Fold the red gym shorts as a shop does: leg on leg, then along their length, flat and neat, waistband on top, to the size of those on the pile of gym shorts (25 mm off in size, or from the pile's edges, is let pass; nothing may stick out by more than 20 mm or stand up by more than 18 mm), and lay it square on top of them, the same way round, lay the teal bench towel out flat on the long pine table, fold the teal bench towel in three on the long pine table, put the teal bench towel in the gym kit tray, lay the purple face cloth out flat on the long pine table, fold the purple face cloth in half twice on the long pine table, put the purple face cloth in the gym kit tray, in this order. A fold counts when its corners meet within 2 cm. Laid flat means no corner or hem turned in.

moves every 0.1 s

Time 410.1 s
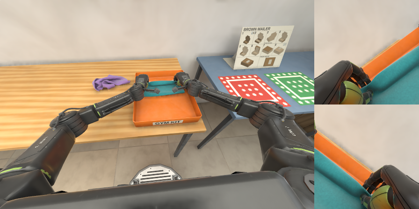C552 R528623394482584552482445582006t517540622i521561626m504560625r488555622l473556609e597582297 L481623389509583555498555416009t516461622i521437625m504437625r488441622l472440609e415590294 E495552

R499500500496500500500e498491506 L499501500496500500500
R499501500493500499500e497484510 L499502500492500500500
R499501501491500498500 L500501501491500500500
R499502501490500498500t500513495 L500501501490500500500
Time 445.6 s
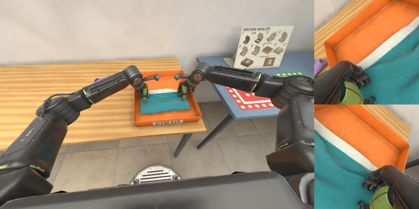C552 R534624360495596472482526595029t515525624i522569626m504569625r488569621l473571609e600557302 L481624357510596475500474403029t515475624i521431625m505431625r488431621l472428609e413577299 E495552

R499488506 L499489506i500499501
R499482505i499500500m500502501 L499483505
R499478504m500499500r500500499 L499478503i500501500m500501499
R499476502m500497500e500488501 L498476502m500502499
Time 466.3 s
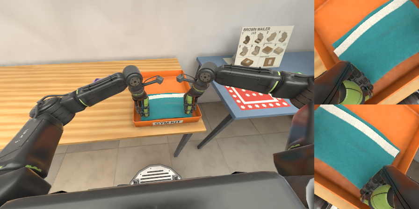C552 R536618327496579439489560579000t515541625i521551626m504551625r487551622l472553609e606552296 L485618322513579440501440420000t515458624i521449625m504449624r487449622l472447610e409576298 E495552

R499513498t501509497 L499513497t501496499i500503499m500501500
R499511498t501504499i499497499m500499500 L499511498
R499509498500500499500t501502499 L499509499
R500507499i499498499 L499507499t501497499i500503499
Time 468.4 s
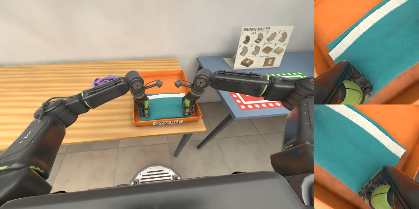C552 R536626330496579439489560579000t514545623i524546624m503548625r487547622l473549609e605555298 L484625327513579440501440420000t514456623i520449626m504451625r488453622l473451610e410578298 E495552

R499499503 L499499504
R499499503 L499499504
R499498502 L499498503
R499495501 L499496501
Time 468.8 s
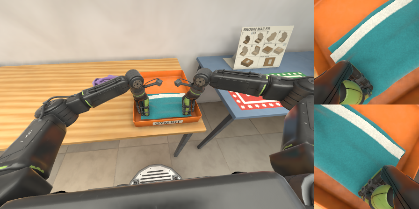C552 R536625331496579439489560579000t514545623i524546624m503548625r487547622l473549609e604555299 L484625329513579440501440420000t514456623i520449626m504451625r488453622l473451610e411578298 E495552

R499493501 L499493501
R499492501 L499492501
R499493502 L500493502
R499495505 L499495504
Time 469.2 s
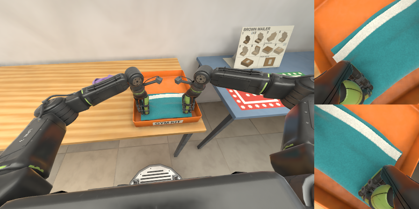C552 R536623332496579439489560579000t514545623i524546624m503548625r487547622l473549609e604554299 L484622330513579440501440420000t514456623i520449626m504451625r488453622l473451610e411577299 E495552

R499498508 L499498507
R498499512e493498506 L498499511
R498499516t502499501i497502501m501501500r500502500l500501500e492498507 L498499514
R498499519i497504501r500504500l500504500e490498508 L498499517t502491497i500507497m500502499r500496500l500496500
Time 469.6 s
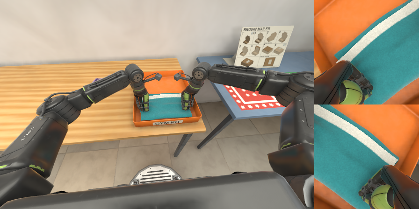C552 R535622338496579439489560579000t513544624i523548625m504550625r487548622l473550609e601553301 L484622335513579440501440420000t514456623i520449626m504451625r487453622l473451610e413575300 E495552

R499499519t501498500i498504501m500502500 L498500516t502497499i500505498m500501500r500498500l500497500
R498497519t502503499i499498499m500498499r501500500l500502500 L498497517t502493497i500508497r500501500l500501500
R498499517t503509497i499491497m500496498r500497500l500497500 L498500515t503485494i499512496m500504498
R498499515t504516494i498488495m501494497 L498499514t503481492i499514495r500502500
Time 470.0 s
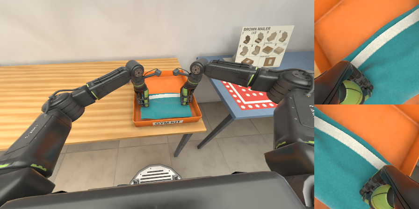C552 R535623346497579439489561579000t513544624i522549625m503550625r488548622l472551610e596554304 L483622343513579440501440420000t514456623i521449626m504451625r487453622l473451610e417574301 E495552

R499497512t504519492i498486494m501493497 L498497511
R499492508 L499492508
R499485506i497489495 L499487505m501505498
R499479504i495493497 L499480504
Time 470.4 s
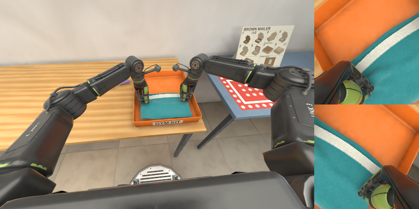C552 R534619350497579439489560579000t514548622i524545624m504550626r487547622l473549609e594553306 L483619347513579441501440420000t514456623i522451625m504451625r487453622l473452610e419572303 E495552

R499479503t503514494 L499480503
R499488501t501497501i497503501m500499499r500504500l500504500 L499488501
Rt501495501i499504501m500500499
R499499499t501494501m500501500 Lt502495499i498504499m500501499r500498500l500499500
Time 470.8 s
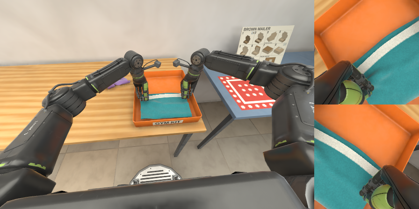C552 R534615351497579439489560579000t512546623i522548625m503551626r487550622l473552609e594551306 L483614348513579441501440420000t514456623i522451625m504451625r487453622l473452610e420570304 E495552

Rt501496501i501503501 Lt501498499i499500499m499500499r500496500l500496500
Rt501498500i501503501m500499500 Lt501500500i499499500m499499500
Lt501500499i500499500
Ri501503501 Lt501498499
hold
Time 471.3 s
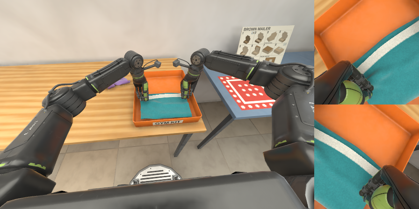C552 R534615351497579439489560579000t512546622i522548625m503551626r487551622l473553609e594551306 L483615347513579441501440420000t513459624i521451625m503450625r487449622l473448610e420570304 E495552

Rt501499500i501503501 Lt501496499m500501500
Rt500499500i501502501
Lm501501500
Rt500498500i501502501m499500500 Lt501497499i501499500
hold
Ri501502501
hold
Rm501500500
hold
Rt499500500 Li500498500
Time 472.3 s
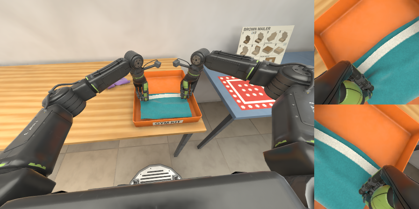C552 R534615351497579439489560579000t513544622i524551626m503551626r487551622l473553609e594551306 L483615347513579441501440420000t513459624i522451625m504450626r487449622l473448610e420570304 E495552

R499499499501500501500 Li501498500
R499500496504499501500t499498501i500501501m500501500r500501500l500501500 L499499500504500500500t500499499i501497500m500499499r500499500l500498500
R500501494508499501500t499493502i500504501m499505500r500504500l500505500 L499501501508501500500t500502500i501494501m500496500r500496500l500496500
R501502492511498501500t499490502i500508501m499508501r500507500 L498503500511501500500t500507500i501492501m500492501r500493500l499493500
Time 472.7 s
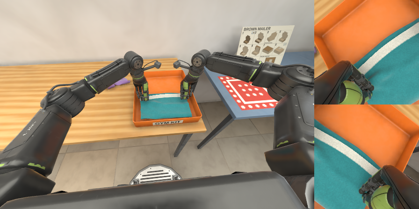C552 R534615350496583444488555582000t512543622i524552626m503553626r487552622l473554609e596551304 L483615348513583445501445417000t513460624i522451625m504449625r487448622l473446610e418570303 E495552

R500503491513498502500i499507501m500505500r500505500l500505500 L497504500513501500500t500506500i501493500m500494500r500495500l500495500
R500505491514498502500t501493500i500509500m501506499r500507500l500506500e517500487 L498505499515502500500t501508500i500487501m500493500r500493500l500494500e484503493
R500507492514498502500t501496500i500509500m501503499r500504500l500505500e516500487 L498506499515502500500t501504500l500495500
R500508493510498501500t502497501i499508500 L498508498510501500500i499493500
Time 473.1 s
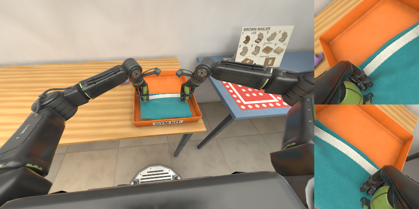C552 R535618348495592461483537591011t512533623i523559627m503560625r487560622l473562609e604552299 L482618349512592463499463407012t514468624i523440626m504441625r487440621l473439610e412572300 E495552

R499510495t501499501i499502499 L499510498i499499499
R499510497 L500510498
R500511497t501501500i499498499 L500511497
R500511497 L499511496t501499501i499500500
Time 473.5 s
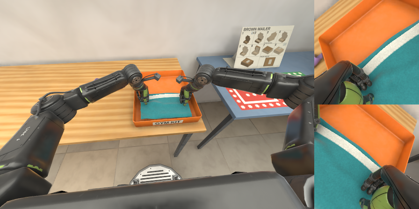C552 R535623347495593464482534592014t513532624i522561626m503561626r487561622l473563609e605554298 L482622348512593466498466406013t514468624i522440625m504441625r488440621l472437610e411574299 E495552

R500509498t502501500m501500500 L498510496
R499505499 L499505498
Rt501500500 L499503498t500497499i500501500m499500500r500506500l500506500
Rr500501500 Lt500495498i500503499m500501500l500507500
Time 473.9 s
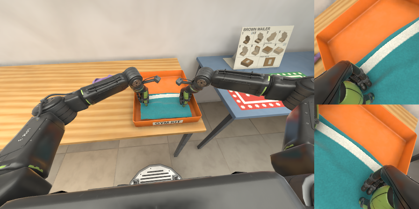C552 R535625347495594465482534593012t515533624i521560626m504560625r487560621l473563609e605555298 L482625348512593467498466406011t515467624i521440625m504441625r488441621l472438610e411576299 E495552

Lt500497499i500502500
Ri499501500 Lt500499500i500501500
Ri499502500m500502501r500502501
R500501497 L499501496t500501500
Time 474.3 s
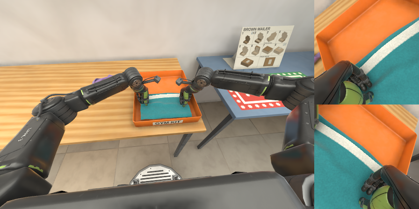C552 R535625347495594465482534593012t515533624i521560625m504559625r487560621l473563609e605555298 L482625348512594467498466406007t515464624i521441625m504443624r488445621l472444610e411576299 E495552

R500501495m500503501r500503501 L499501493
R500501493i500502500 L500502491t500501500r500501500
R500502492m500502501 L500502490i500499500
R500502492 L500501490
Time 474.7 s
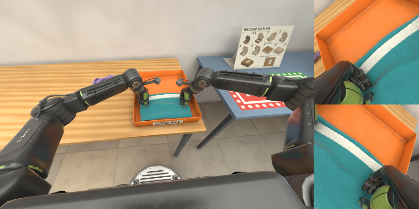C552 R535625345495594466482533593014t515533624i521562625m504562625r487563622l473563609e606555297 L482625346512594467498467406009t515465624i521441625m504442624r488445621l472444610e410576298 E495552

R500502491 L500501490
R500502491i500499500r500499500 L500501490t500501500
R500502491m500499500 L500501490
R500503491m500498500 L500502490
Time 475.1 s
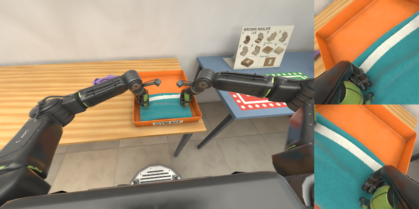C552 R535625343495594466482533593015t515533624i521562625m504563626r487562622l473563609e606555296 L482625343512594467498467406010t515466624i521440625m504442624r488445621l472444610e409577297 E495552

R500503491i500498500r500499500 L500502490
R500503490m500497500 L500501489t500499500i500501500
R500502490i501498500 L501501489t500498500
R500502490 L500502489
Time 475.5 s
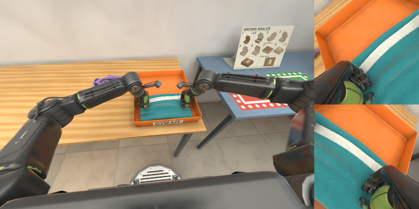C552 R535625341495594466482533593013t515533624i521561626m504561626r488561622l473563609e607555295 L483625340512594467498467406009t515465624i521440625m504442624r488445621l472444610e408577297 E495552

R500502491m500498500 L500502489
R500502492 L500502490
R500502492 L500501490t500501500
R500502492 L500501490
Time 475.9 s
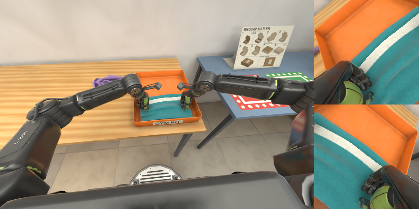C552 R535625339495594466482533593012t515533624i521560625m504560625r488561622l473563609e608555294 L483625337512594467498467406009t515465624i521440625m504442624r488445621l472444610e407578296 E495552

R501502491 L500502490
R501502491 L501502489e498499499
R500502491i499500500 L501502489
R500502493 L500501491
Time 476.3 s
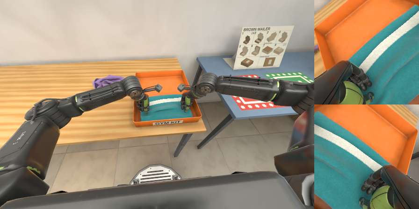C552 R536625337495594466482533593012t515533624i521560625m504560626r488561622l473563609e609555293 L483625334512594467498467406010t515466624i521440625m504442624r488445621l472444610e406577296 E495552

Ri499500500
Rm500499500
R500502496m500500499
Ri500501500
R500500496 L500499497
R500494496 L500494496
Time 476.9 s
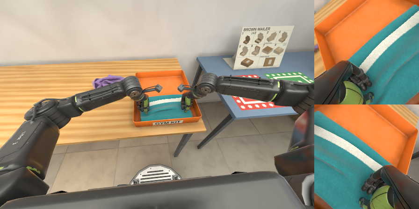C552 R536625337495594465482533593013t515533624i521561625m504561625r488561622l473563609e609555293 L483625333512593466498466406010t515466624i521440625m504442624r488445621l472444610e406577295 E495552

R500488497499500500500m500499501 L500488497
R499483497 L499483498
R499478499m500500501 L499478499t500501500i500499500m500498500r500493500l500495500
R499473501i500499500 L498474501t500501501m500498501
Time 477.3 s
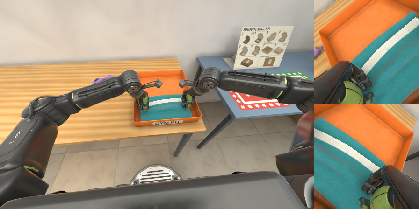C552 R536617337495593465482534592013t515533624i521561625m504560626r488561622l473563609e610553293 L483617333512593466498466406011t515466624i521440625m504441625r488443621l472442610e406575296 E495552

R500469504e499485500 L497470504l500494500
R500466508 L494466507
R501468511501499501500t500498500i500502500m500502500r500502500l500502500 L490468510501501499500t500502500i500498500m500498500r500498500l500496500e496482502
R502478513502496502500 L487478512503504498500r500498500
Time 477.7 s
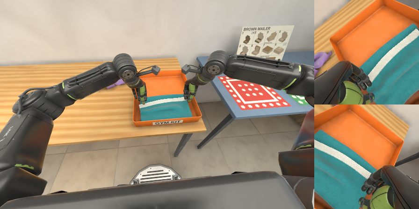C552 R536604341494594466481533593014t515532624i521561625m504561626r488562622l473564609e610547293 L480604337512594467497467406014t515468625i521439625m504439625r488438621l472436610e405568298 E495552

R506488516503493503500t500495500i500506500m500506499r500506500l500506500 L483489514504506498500t500506500i500494501m500494500r500494500l500494500
R512494518505490505500 L478495514506509497500i500495500r500495500
R519496520507489506500t500493500i500507500m500507500r500507500l500507500 L472495515508511496500t500507500i500493500m500493500r500493500l500493500
R524497522508489506500 L468497515508511495500
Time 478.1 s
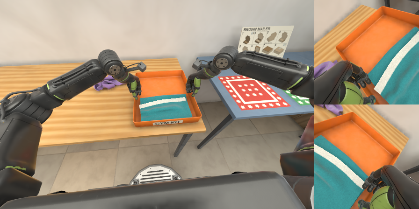C552 R542602349492596472465524591027t515526624i521568625m504568625r487569622l473570609e612548290 L470602344512596474482476404027t515474625i521432625m504432625r488431621l472430610e397567293 E495552

R527497523507490505500t500493500i500506500m500506500r500506500l500506500 L465498515507510496500t500506500i500494500m500494500r500494500l500494500
R529497523506490505500 L464498516507509496500
R528498523506491504500t500495500i500505500m500505500r500505500l500505500 L465499515506509496500t500506500i500495500m500495500r500495500l500495500
R527499521506492504500 L467499513505508497500t500504500
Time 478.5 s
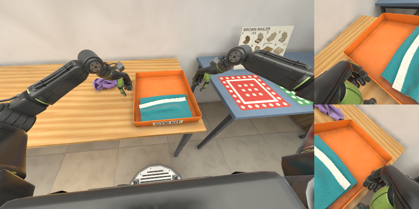C552 R554602360489597478451514586038t515520624i521574625m504573625r487574622l472576609e615551286 L456602351515597481468487406038t515480625i521426625m504427626r487426621l472424610e388569285 E495552

R520499515504494503500 L475499510504506498500
R510498507502497501500m500501500 L487499505
R502499501t500499500
hold
hold
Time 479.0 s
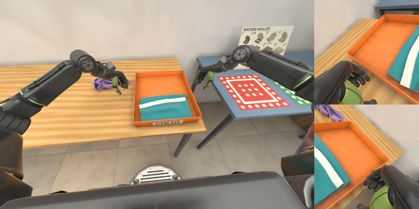C552 R558602363488597480447510584041t515519624i521575626m504575625r487576622l472577609e615552286 L451602354516597483464490407041t515481625i521425625m504425625r487424621l472423610e385569282 E495552

R488499504501503499500t500499500i500501500m500501500r500501500l500501500 L512499501501497501500
R476499509503507498500t500498500i500502500m500502500r500502500l500502500 L525500503502494502500
R469501512504509497500 L533501505502492503500e520497520
R468502512504511497500t500497500i500503500m500503500r500503500l500503500e485493517 L535502506502491503500t500499500i500501500r500501500l500501500
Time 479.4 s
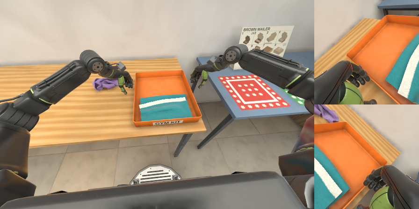C552 R550602367489598485455509589044t515517624i521576626m504576625r487577622l472579610e612551291 L460602355514598486471490405041t515481625i521425625m504425625r487424621l472423610e390569287 E495552

R468503512505512497500r500502500 L535503505502490504500
R470505510505513497500t500497500i500503500m500503500r500503500l500503500 L533504504503489504500m500501500
R473508507505513497500 L530506503504488504500
R478510505505513496500 L525508502503489504500
